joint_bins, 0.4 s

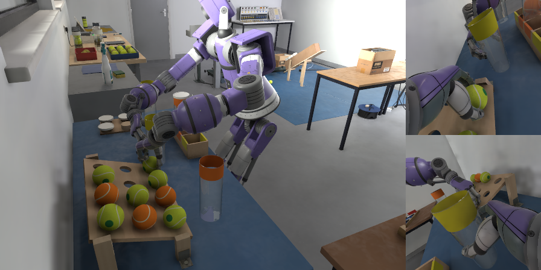R joints 74 5 -57 59 103 -59 -6, 476 169 112, -63 55 -54, 66 75 0, 67, tips 15 6 124, 24 88 125, 6 88 125, -10 41 63. L joints 97 63 -89 73 122 -56 -68, 532 337 101, 0 0 -100, -46 89 0, 55, tips 15 -12 124, 24 -81 125, 6 -82 125, -10 -40 62. Torso joints 454. Base. Camera 699 1194 668, -35 -81 -46, -92 39 0

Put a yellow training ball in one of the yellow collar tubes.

142 138 119 148 126 134 155 139 128 126 129 128 128 128 128 128 128 128 128 125 150 135 121 139 127 118 142 112 127 144 132 128 120 130 128 120 131 128 127 125 127 128 128 128
